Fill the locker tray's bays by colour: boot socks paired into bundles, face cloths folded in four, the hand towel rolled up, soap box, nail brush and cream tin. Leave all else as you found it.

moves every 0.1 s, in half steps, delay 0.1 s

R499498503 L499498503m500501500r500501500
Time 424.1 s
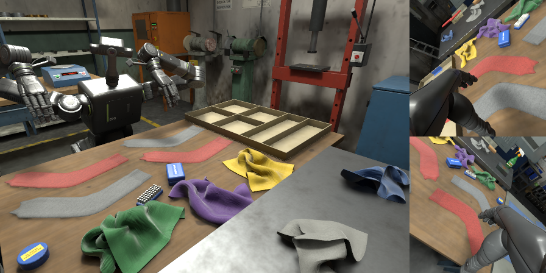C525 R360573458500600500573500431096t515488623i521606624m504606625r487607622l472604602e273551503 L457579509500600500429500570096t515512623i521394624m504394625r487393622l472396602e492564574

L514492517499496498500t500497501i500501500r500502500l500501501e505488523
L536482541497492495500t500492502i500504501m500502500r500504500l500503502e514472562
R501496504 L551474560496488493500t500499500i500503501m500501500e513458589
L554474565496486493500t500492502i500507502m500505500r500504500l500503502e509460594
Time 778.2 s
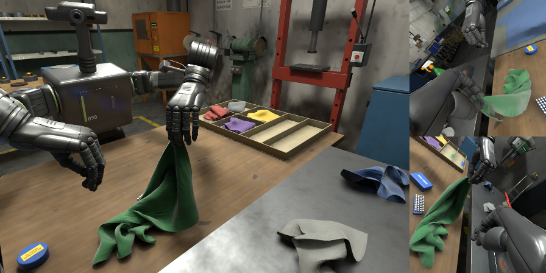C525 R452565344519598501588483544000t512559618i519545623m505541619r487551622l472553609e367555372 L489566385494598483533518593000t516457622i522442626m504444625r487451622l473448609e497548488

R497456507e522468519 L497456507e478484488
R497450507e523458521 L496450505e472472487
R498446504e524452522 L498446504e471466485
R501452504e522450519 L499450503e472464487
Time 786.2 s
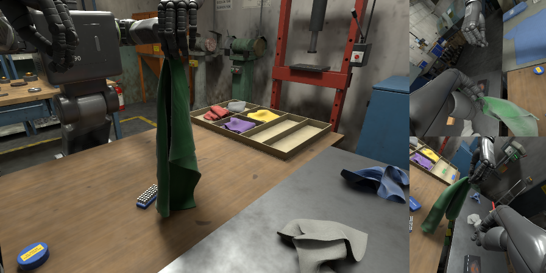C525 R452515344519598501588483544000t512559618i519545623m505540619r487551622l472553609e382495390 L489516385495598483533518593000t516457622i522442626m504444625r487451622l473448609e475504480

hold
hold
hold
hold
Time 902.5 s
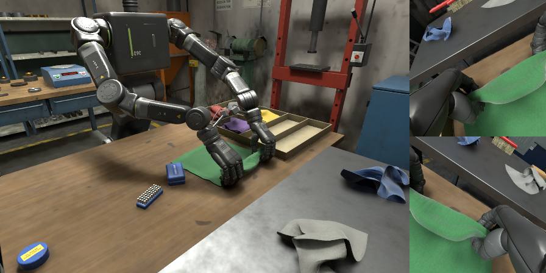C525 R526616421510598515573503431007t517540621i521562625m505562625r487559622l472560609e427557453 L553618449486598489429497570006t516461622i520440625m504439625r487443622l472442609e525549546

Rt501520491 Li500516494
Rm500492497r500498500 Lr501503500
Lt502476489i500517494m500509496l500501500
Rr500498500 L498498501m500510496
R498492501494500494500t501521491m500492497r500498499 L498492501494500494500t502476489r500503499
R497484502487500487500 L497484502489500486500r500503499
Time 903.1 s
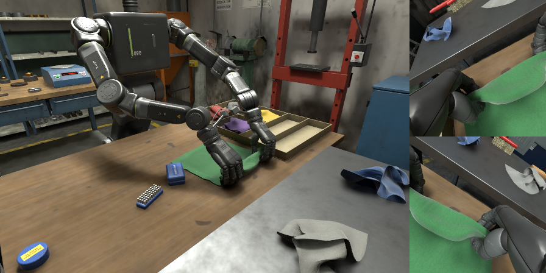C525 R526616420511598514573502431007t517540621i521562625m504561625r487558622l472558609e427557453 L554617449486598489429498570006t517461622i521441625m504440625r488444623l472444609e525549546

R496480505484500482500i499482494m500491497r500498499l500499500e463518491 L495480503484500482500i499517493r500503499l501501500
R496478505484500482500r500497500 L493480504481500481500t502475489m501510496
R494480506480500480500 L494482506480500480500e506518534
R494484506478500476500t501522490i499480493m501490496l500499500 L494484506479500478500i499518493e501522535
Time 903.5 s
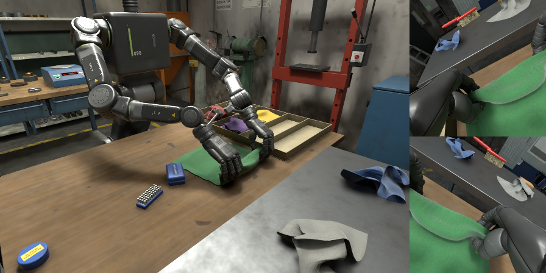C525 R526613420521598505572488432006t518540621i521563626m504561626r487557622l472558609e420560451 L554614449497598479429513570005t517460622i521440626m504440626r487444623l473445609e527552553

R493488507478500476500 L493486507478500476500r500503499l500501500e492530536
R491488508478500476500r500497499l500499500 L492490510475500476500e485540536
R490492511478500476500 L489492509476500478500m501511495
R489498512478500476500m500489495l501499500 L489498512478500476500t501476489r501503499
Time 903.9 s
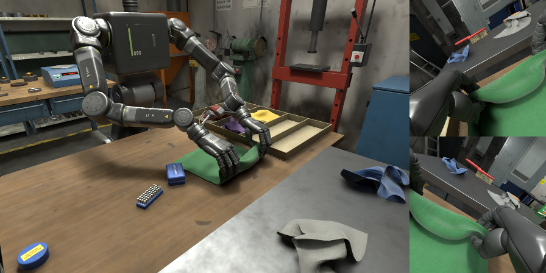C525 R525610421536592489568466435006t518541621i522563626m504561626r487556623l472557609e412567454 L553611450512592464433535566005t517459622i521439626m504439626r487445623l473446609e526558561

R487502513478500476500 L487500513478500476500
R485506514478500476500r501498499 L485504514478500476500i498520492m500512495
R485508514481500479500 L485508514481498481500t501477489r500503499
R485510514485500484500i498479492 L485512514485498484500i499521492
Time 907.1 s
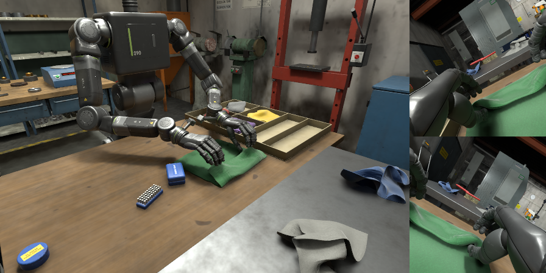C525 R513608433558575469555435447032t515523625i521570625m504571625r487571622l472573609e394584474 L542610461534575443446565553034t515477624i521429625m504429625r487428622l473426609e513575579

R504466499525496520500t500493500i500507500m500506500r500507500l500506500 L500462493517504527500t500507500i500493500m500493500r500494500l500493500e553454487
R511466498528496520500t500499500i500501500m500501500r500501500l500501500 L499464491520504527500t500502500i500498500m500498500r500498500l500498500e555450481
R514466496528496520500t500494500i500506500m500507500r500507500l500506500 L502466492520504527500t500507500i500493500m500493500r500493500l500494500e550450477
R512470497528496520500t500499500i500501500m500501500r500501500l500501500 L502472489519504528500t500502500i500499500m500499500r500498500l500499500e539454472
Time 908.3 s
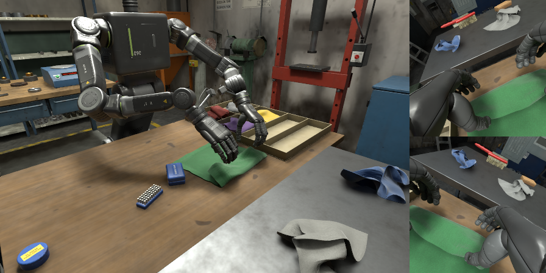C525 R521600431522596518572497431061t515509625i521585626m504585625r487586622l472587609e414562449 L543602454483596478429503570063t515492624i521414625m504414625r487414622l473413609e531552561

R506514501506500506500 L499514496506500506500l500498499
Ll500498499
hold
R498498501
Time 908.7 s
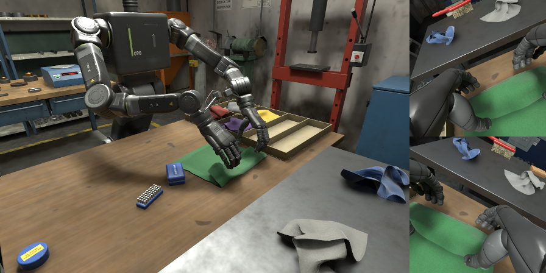C525 R522603431516596524572505431068t515505625i521588626m504588625r487588622l473590609e418560449 L543605452477596483429495570068t514494624i521412625m504412625r487411622l473411609e529551557

R495498503t500501500i500498500m500497500r500497500l500497501 L496498505500500500500t501498500i500504500m500503500r500503500l500504501
R476498518501500504500t500503500i500496500m500496500r500496500 L479496523504500502500t501497500i500503500m500501500r500504500
R451494534504500509500t500506500i500496500m500495500r500495500l500495500e466506489 L460494545509500503500t501488500i499507500m500503500r500507500l500506501
R437494546506498513500t500508500i500496500m500495500r500495500l500495500e455508486 L449494557512500504500t500496500i500504500m500504500r500503500l500505500
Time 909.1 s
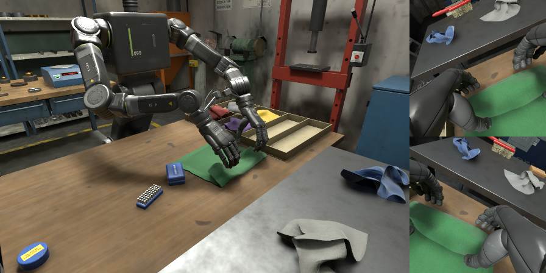C525 R522603431516596524572505431066t515505625i521587626m504587625r487587622l473588609e417561449 L543605453477596484429495570066t515494624i521414625m504413625r487413622l472412609e530551558

R435492547505498511500t500505500i500495500m500495500r500495500e457508490 L446496557512500507500t500496500i500505500m500505500r500505500
R438498548505500511500i500495500m500495500r500495500l499496500 L445502555510502505500t499497500i500505500m500505500r500505500l500503500
R444504546504500509500t500503500i500495500m500495500r500495500l500495500 L449504550509502503500i500505500m500505500r500505500l500504500e506504532
R448510548503498508500i500495500m500495500r500495500l500495500 L449510550509502503500t500496500i500505500m500505500r500505500l500504500e505506530
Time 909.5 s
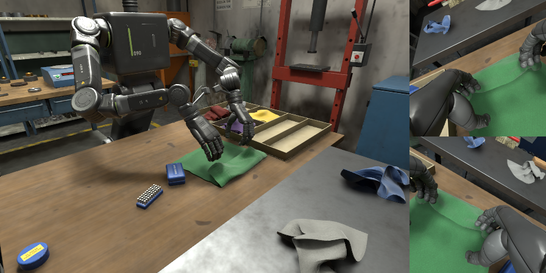C525 R507602441507596527572514432052t515512625i521580626m504580625r487580622l473582609e407563447 L531604466474596492429487569053t515487625i521420625m504418625r487420622l472418609e532553566

R446512549503498508500t500504500i500495500m500495500r500495500l500495500 L449508550507500503500t500496500i500505500m500505500r500505500l500504500e502508529
R445508548503500508500t500504500i500495500m500496500r500496500 L450508552507500503500t500496500i500504500m500505500r500505500l500504500
R447508547502500506500t500505500 L451510549507502503500t500496500m500505500
R457514540502498503500t500505500 L458516542t500494499i500503500m500502500
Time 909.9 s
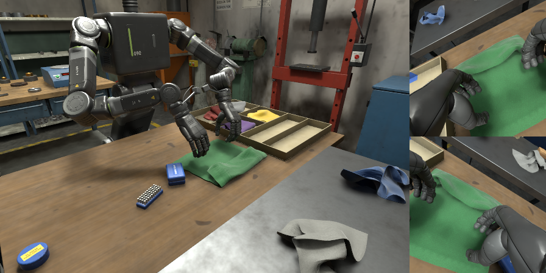C525 R496605451502596529571519432043t515516625i521574626m504574625r487574622l472576609e399566448 L520606477472596497430482569041t515482625i521427625m504424625r487426622l472423609e532555573

R469522532t500505499i500497500m500498500 L464524533t500499500i500501500m500502500
R473524527501500502500t500502500i500499500m500499500 L471526529501500502500t500495499i500503500m500502500
R473526527 L473526527t500501500i500499500m500501500
R481522519i500501500 L480522520
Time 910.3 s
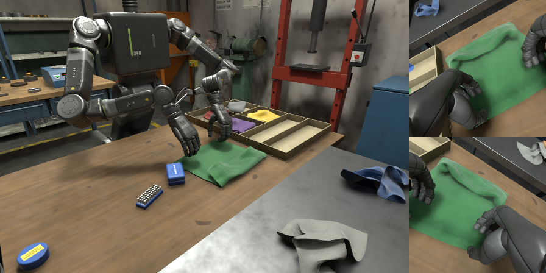C525 R489608458500596529571520433035t515521624i521571626m504572625r487573622l472575609e392569450 L513610483471596499430480569035t515478624i521429625m504427625r487427622l472425609e531558578

R492518510 L489518509
R498516504 L498516504
R496516505 L498514504
R487508513 L487506513
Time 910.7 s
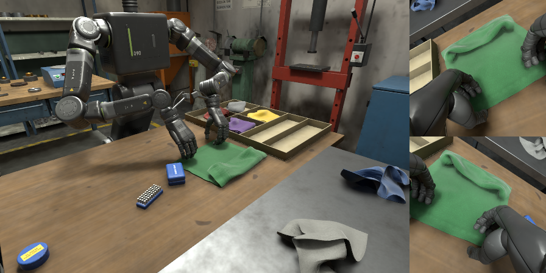C525 R486614461500596529571521433036t515521625i521572626m504572625r487573622l472575609e390571452 L510615487471596499430480569036t515478624i521428625m504428625r487427622l472425609e529560580

R478502524 L478500524e500500514
R473498532 L472500530e500500519
R471498533 L473500532
R472500530 L470500531
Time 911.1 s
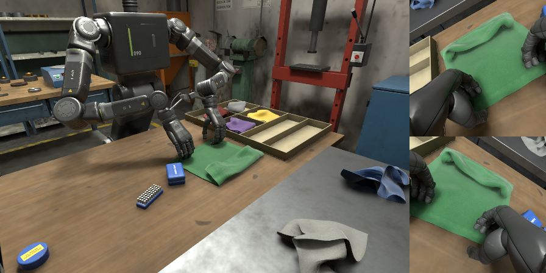C525 R482615465500596529571521433036t515521625i521572626m504572625r487573622l472575609e387572453 L507616490471596499430480569036t515478624i521428625m504428625r487427622l472425609e529560583

R472500530 L472500530
R472498530e479500501 L472500530
R470498531 L472500530
R472498530 L470500531
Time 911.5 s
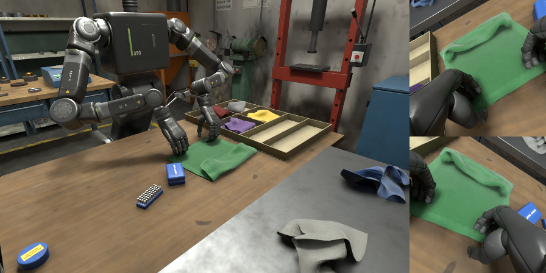C525 R477615471500596529571520433036t515521625i521572626m504572625r487573622l472575609e382572455 L501616497471596499430480569036t515478624i521428625m504428625r487427622l472425609e528562588

R473500532 L472502530
R475500531 L473502532m501499500
R477498527 L475498531500500500500
R485486514498500497500 L486486519498500497500
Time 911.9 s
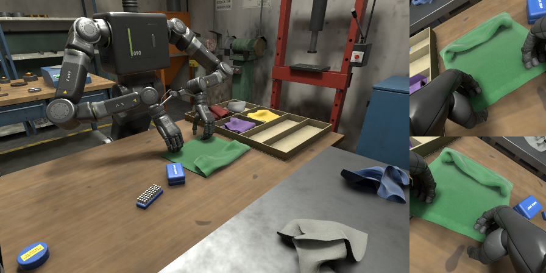C525 R471615478500596529571520433036t515521625i521572626m504572625r487573622l472575609e378573456 L495616503471596499430480569036t515478624i521428625m504428625r487427622l472425609e527563592

R494474502494500494500 L499472506497500495500e507490503
R499466496494500494500 L506464498494500494500m499500500e512486500
R505466490493500493500 L510466493493500493500m499501500
R519474474490500492500 L526476481491500489500
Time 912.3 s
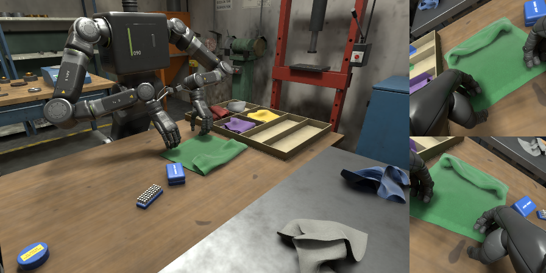C525 R469610479503596526571516432036t515521625i521572626m504572625r487573622l472575609e376573456 L494612505474597496430484569036t515478624i521428625m505427625r487427622l472425609e527561594

R534482454486500490500t500501500r500499500l500499500 L545484466491500487500l500501500
R543488446485500488500 L555488460490500485500t500495500i500502500m500501500
R545488444485500488500i500499500m500499500l500499500 L555488457487500484500t500499500i500501500r500501500l500501500
R542488447483500489500e516490485 L554488455487500484500t500497500i500502500m500501500e509490485
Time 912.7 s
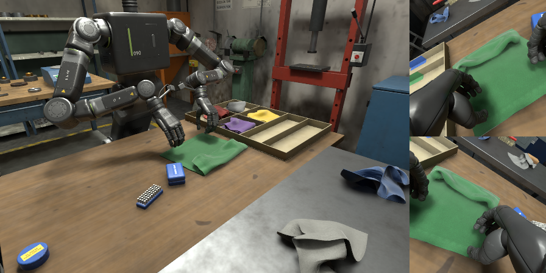C525 R475606471510598518572505431035t515522625i521572626m504572625r487572622l472575609e378572454 L502608499483598490429495570035t515478624i521428625m504428625r487427622l472425609e529560592

R539488446483500489500t500502500m501500500r500499500l500498500 L553490456489500483500t500501500i500499500r500502500l500502500
R537496447483500489500i500499500m500499500 L552494459489500483500i500501500m500501500
R537504447482500488500m501500500r500498500l500498500 L551502465489500483500i500499500m501500500r500502500l500502500
R536506448482500488500i500498500m500498500 L549504466489498483500t500496500i500502500m500501500r500501500
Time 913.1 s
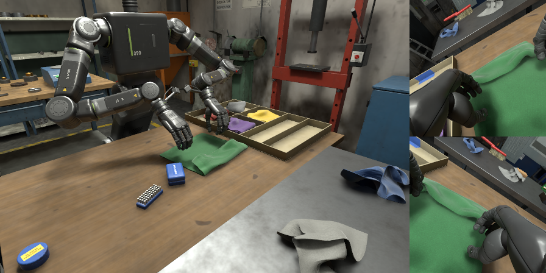C525 R484605459518598506572492431033t515523625i521571626m504571625r487572622l472573609e382570452 L514606490494598482429509570032t515476624i521429625m504429625r487429622l472427609e530559589

R532506453483500489500i500499500 L544504469489498483500t500499500m500501500
R520502468 L529502479t500497500
Lt500502500
L500496500499500498500
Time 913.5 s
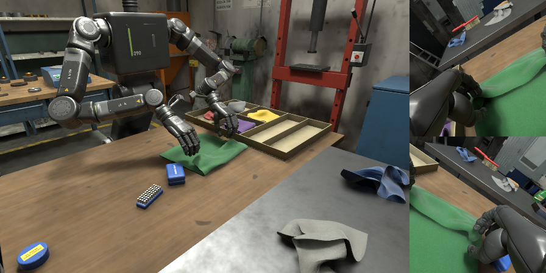C525 R491606449524597496571480433031t515524625i521570626m504569625r487570622l472572609e384570452 L524608483505597476430521569029t515474624i521431625m504430625r487430622l472428609e529560587

hold
hold
hold
hold
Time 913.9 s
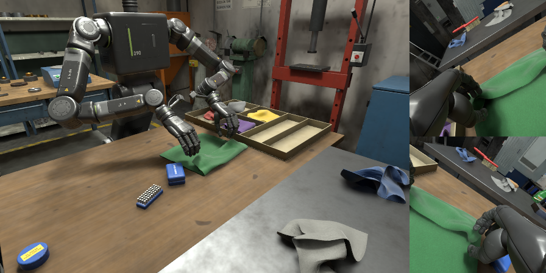C525 R491606449524597496571479433031t515524625i521570626m504569625r487570622l472572609e384570452 L524607483505597475430521568031t515476624i521431625m504430625r487430622l472428609e529560587

R500500500 L500500500
hold
L498500501
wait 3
R514504507501498490500t500501500i500499500m500499500r500499500l500499500 L493502485491502501500t500498500i500501500r500501500l500501500e498502494
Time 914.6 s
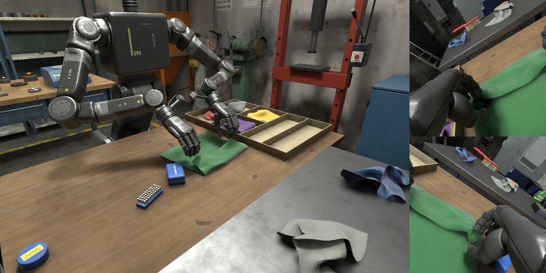C525 R491606449524597496571479433031t515524625i521570626m504569625r487570622l472572609e384570452 L524608483505597475430521568031t515476624i521431625m504430625r487430622l472428609e529560587

R529508512500498481500t500502500m499500500r500498500l500498500 L486508468484504501500t501493499i500503500m500502500r500502500l500502500
R536512515502496477500t500506499i500497500m500499500 L484512460479504501500t500499500i500501500m500501500
R535512513501496480500t500501500i500499500l500499500e506512517 L484514465479504501500t500495499i500503499m500502499
R523514506500498486500 L490516478484502498500t499502501i500499500m500501500
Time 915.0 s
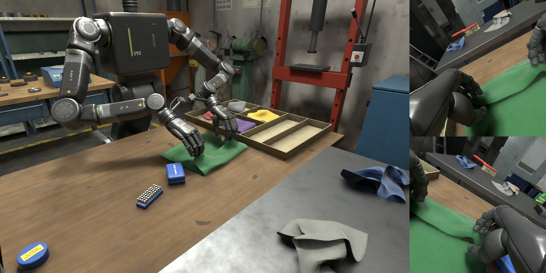C525 R496608451534594497570473434028t515526625i521568626m504569625r487568622l472570609e384573455 L522609477504594466432527568025t516472624i521433625m504431625r487432622l472429609e527562585

R511514502499498491500 L496516491492502498500i500499500
R503516501 L502516499494502499500
R500516500499500496500 L503516498t500501500
R502516499 L503518498496500498500
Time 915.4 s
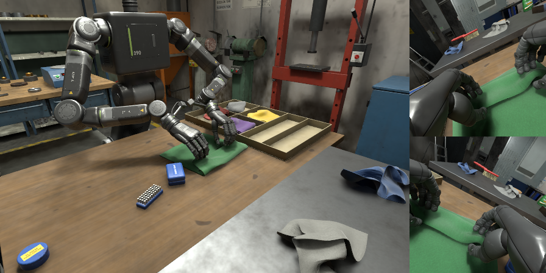C525 R500611451541591498569468435027t515526625i521568626m504568625r487568622l472570609e385574457 L521613473504591459433533567027t515474625i521432625m504432625r487432622l472430609e524565585

R502516499498500497500 L501516497
R502510499 L497510499497500499500
Rt500502500i500498500m500497500r500498500l500498500 Lt500498500i500502500m500502500r500502500l500502500
Rt500505499m500499500r500493500l500494500 L500500500t501496499i500501500m500501500r500505500l500505500
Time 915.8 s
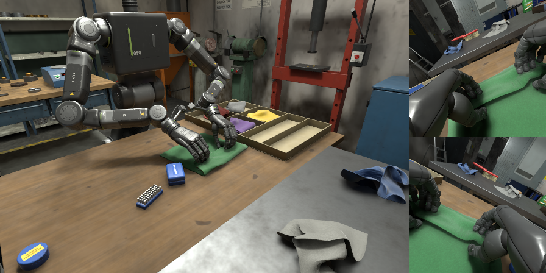C525 R501614451543590497568465436027t515526625i521568626m504568625r487569622l472570609e384576459 L522616473505590458433534566027t515474624i521432625m504432625r487432622l472430609e523567585

R500502500t500503500i500497500m500498500r500497500l500498500 L503500498t501488497i500505499m500503499
R503498498t500503499r500495500l500496500 Lt502479493i500510497m500505498r500504500l500504500
R503498498t501509498i500495499m500497500r500496500l500496500 Lt503474490i499513496m500507497
R503498498t500504500i500496500m500496500r500497500l500497500 L502500499t502480492i499511497m500506498r500502500l500502500
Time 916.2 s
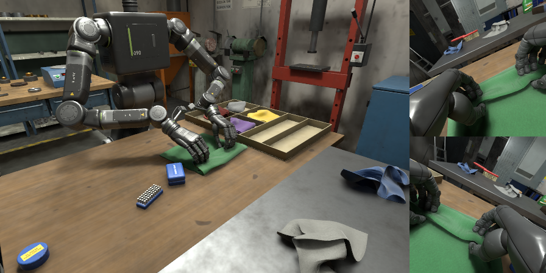C525 R501615451543590497568465436022t515529624i521565626m504566625r487565622l472567609e385576459 L522616472505590457433535566017t516466623i521435625m504435625r487436622l472434609e523567585

R502498496i500495500m500495500r500496500l500496500 Lt502486494i499509497m500505499r500503500l500502500
Rt499500501m500495500 L502498499t502486494i500510497m500505499r500503500l500503500
R501500497t500505499i500496499m500498500r500495500l500496500 L502498499t502485494i500511497m500506499r500504500
R501500497t501518494i499490497m500496498r500495500l500496500 L502498499t502485493i500512496l501503500
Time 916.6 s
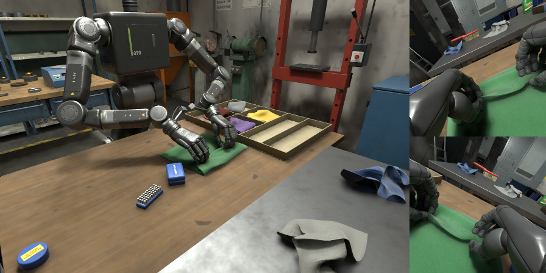C525 R502614450543590497568465436012t515533624i521560626m504561625r487560622l472561609e385576459 L522616472505590457433535566000t516455620i520440623m504439624r487438622l472437609e523567585

R502498499t503528488i499485494m500493497l500496500 L502498499t502484492i500513496m501507498r500503500
Lt502483492i500514496m501507498r500503500l500503500
Rt503520491r500498499
Rt504521491i499486495m500494498r500498499l501499500 Lt502482491i499514495m500507497r500503500l500502500
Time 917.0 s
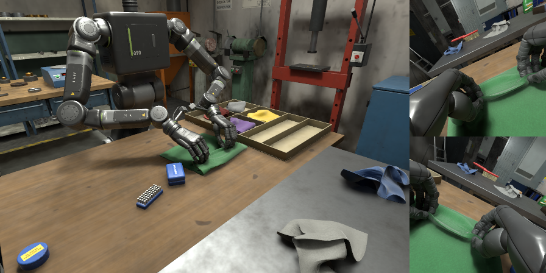C525 R502614450543590497568465436001t515541622i521557625m504558624r487556622l472557609e385576459 L523616472505590457433535566000t517455620i521440624m504440624r488441622l473440609e523567585

Rt504523489i499485494m500493497 Lt502481491i499514495m500508497l500502500
Ri499484494r500498500l500498500 Lr500503499
Rt504524488m501492497r500497500
Lt502480490i499515494m500508497l500501500
Ri499483493l500499500 Lr500502500
hold
Li498516494m501508497l500501500
Rt503525488m500492497r501498499
R502492499503500501500l500499500 L502492499501500502500t501479490
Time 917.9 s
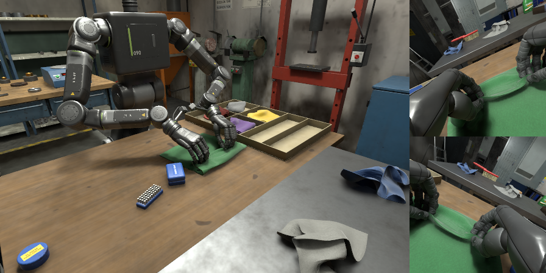C525 R502614450543590497568465436000t516542623i523557625m504557625r487553622l472554609e385576459 L523616472505590457433535566000t517455621i521441625m504442625r487445622l472444610e523567585

R503480498504500502500 L502482496502500503500
R505472497502500503500i497483493r500498500 L504472495502498503500m500508497r500502500
R505472497502500503500t502525488m500493497 L504468495502500503500i499517493m500509496l500501500
R506470494504500502500 L506468494505500504500t502479489e521478489
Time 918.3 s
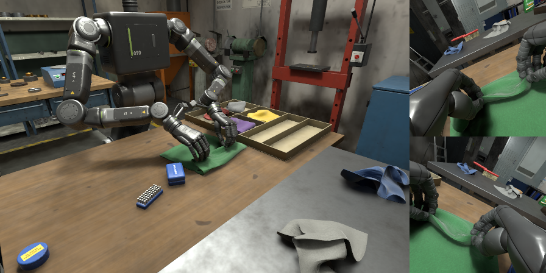C525 R503611449541591499569468435000t516543623i523556625m504556625r488552622l472553609e386574457 L523612471503591458432533566000t517455621i520441625m504443625r487447622l472445609e524566584

R507470493505500504500i497483493r500499500l500499500 L507470493505500504500
R511470491503500505500i497482493m501492497 L510470489505500504500
R510470489503500505500t503525487r500499500e518480476 L512470490503500505500
R510468489505500504500r500499500 L512470490503500505500
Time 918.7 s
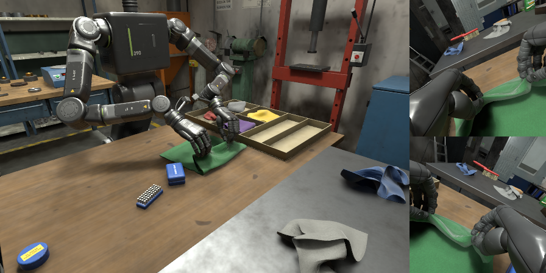C525 R504605448539592501570472434000t516543623i522556626m504555625r488551622l472552609e389572454 L525607469500592462431528567000t516455621i519441625m504443625r487447622l472446609e528561581

R510470489505500504500t503526486i498482492r500499500l500499500 L511472491505500504500
R511470488505500504500 L512470490504500502500
R511470488502500503500 L513472487502500503500
R511470488501500502500 L513472487502500503500
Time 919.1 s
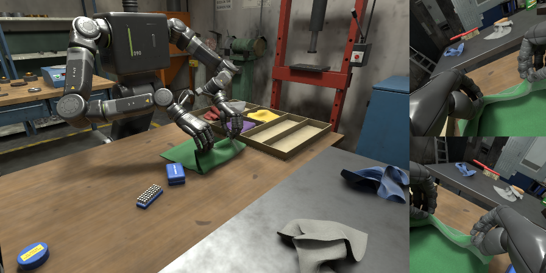C525 R507599445536593504570476433000t516543623i524555626m504555625r488550622l472551609e393568449 L528601467498593464431524568000t516455621i519441625m504443625r487447622l472446609e531558579

R510474489501500502500t502526487 L513472487
R510472486502500503500 L516472487501500502500
R511472488 L516474487502500503500
R509480492 L509480492
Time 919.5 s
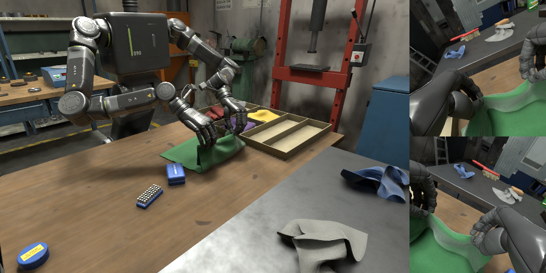C525 R509595442534594505571478433000t516543623i524555626m504555625r488549622l472551609e396565447 L530597464496594465430522568000t516455621i519441625m504443625r487447622l472446609e532555576

R503492498
hold
hold
hold
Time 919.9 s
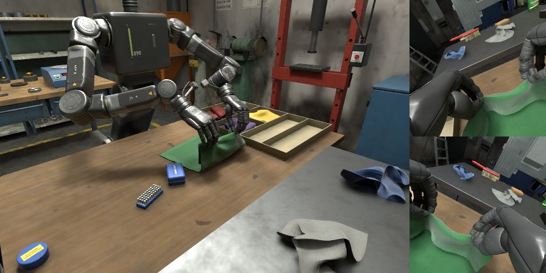C525 R510592441534594506571479433000t516543623i524555626m504555625r488549622l472551609e398564446 L532594463495594466430521568000t516455621i519441625m504443625r487447622l472446609e533553574

hold
hold
hold
hold
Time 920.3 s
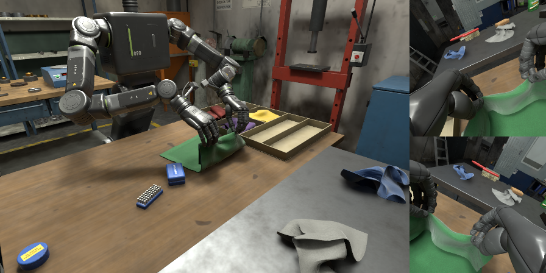C525 R510592441534594506571478433000t516543623i524555626m504555625r488549622l472551609e398564446 L532594463495594466430521568000t516455621i519441625m504443625r487447622l472446609e533553574

hold
hold
hold
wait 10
R507506493504500502500 L507506493504500502500e504490488
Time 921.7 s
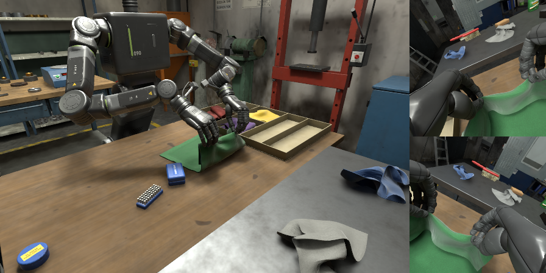C525 R510593441534594506571478433000t516543623i524555626m504555625r488549622l472551609e398564446 L532594463495594466430521568000t516455621i519441625m504443625r487447622l472446609e533553574

R516514485506500506500 L516514485505500504500
R522520479507500507500 L523518480506500506500
R522520479507500507500 L520520480507500507500
R521518481506500506500 L519518481507500507500
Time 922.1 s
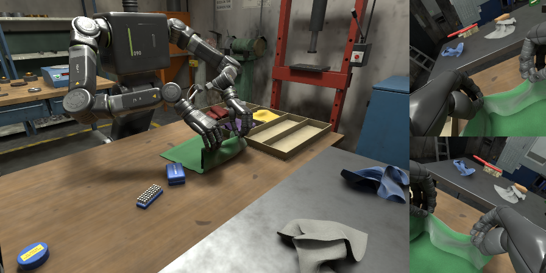C525 R514596438530595510571484432000t516543623i524555626m504555625r488549622l472551609e401563446 L535598460492595469429516569000t516455621i519441625m504443625r487447622l472446609e534552571

R520520482506500506500 L519518481507500507500
R519520481508500509500 L519520481508500509500
R517522479510500512500 L519522481509500511500
R520522480512500511500 L519522481512500511500
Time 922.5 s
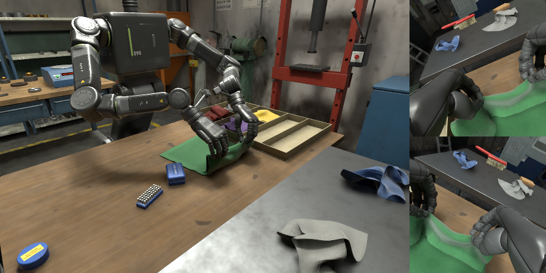C525 R518601434524596515572493431000t516543623i524555626m504555625r488549622l472551609e408561446 L539603456485596475429507570000t516455622i519441625m504443625r487447622l472446609e533551565

R519524481512500511500 L521524481512500511500
R520522482512500511500 L521526481512500511500
R520522482511500514500 L522524483512500511500
R521526481513500516500 L521524481514500515500
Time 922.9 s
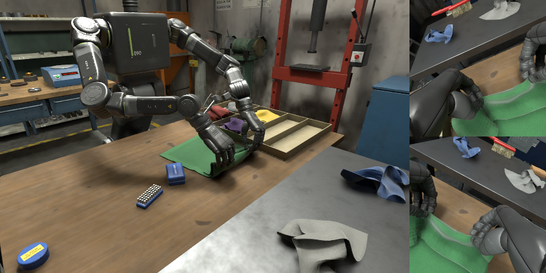C525 R522607430516596524573505431000t516543623i524555626m504555625r488549622l472551609e416558447 L543609452477596484429495570000t516455622i519441625m504443625r487447622l472446609e531549557

R520526480516500518500 L521524481516500518500
R519522481518500517500 L519522481516500518500
R516518485515500516500i496483493 L515518483517498515500
R511514491509502511500t501519492i496488495m500495498r500502500l500502500 L510512489511498510500t502485494i501513496m501506498r500499500l500498500
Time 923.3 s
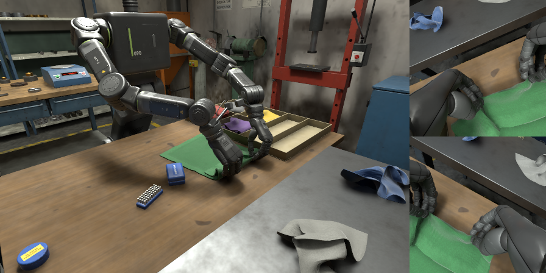C525 R526612426504593536571523434000t516543623i524555626m504554625r488549622l472551609e431551451 L547614448465593495431477569000t516455622i519441625m504443625r487447622l472446609e525546543

R504506495t500505498i497496498m500499499r500506500l500505500 L505506497t500500499i501505499m501500500r500495500l500495500
R499502498t499489501i498507499m500508500r500513501l500513500 L504502502t499513502i501497500m500494500r500490500l500491500
R500498500t500487501i499507499m501509500r500509500 Lt498515502i500496499m500493500r500490500
Rt500486501i499507499m501509500r500508500 Lt498515503i500495500l500494500
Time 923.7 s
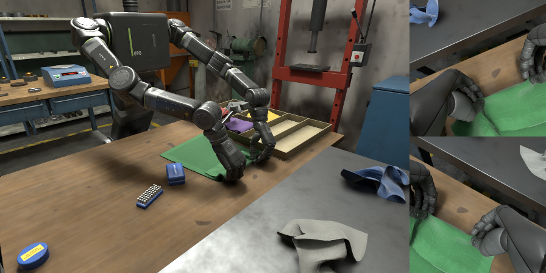C525 R527614425501592539570527434004t515539623i521558625m504558625r488558622l472560609e439547454 L549616447462592498431473567006t516461623i521441625m504440625r487441622l472439609e520543534

Rt500493501i500504501m500504501l501504500 Lt499506501
Rt500499500m500500501 Lt500501500i500499500m500500501
Rt500498500i500503500m500503500r500505500l500505500 Lt501501500i500498500m500498500r500497500l500496500
R496494501t500497500i500503500 L498494504t500503500i500496500m500497500r500496500l500495500
